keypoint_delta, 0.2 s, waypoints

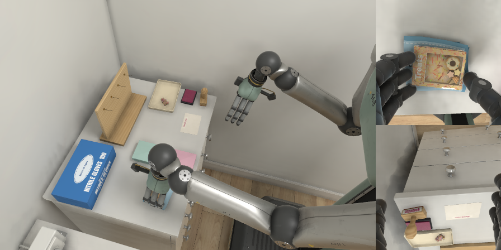R 218 807 683, -24 97 7, -26 0 -97, 126, tips 0 -75 145, 23 74 147, 0 74 147, -23 74 147. L -60 877 359, -7 100 1, 38 2 93, 62, tips 0 40 145, 23 -35 146, 0 -40 147, -23 -35 147. Camera 1714, 3 81 59, 100 -4 0

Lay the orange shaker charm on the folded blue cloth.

L500506500495500486506501513t500494500i500500500m500507500r500501500
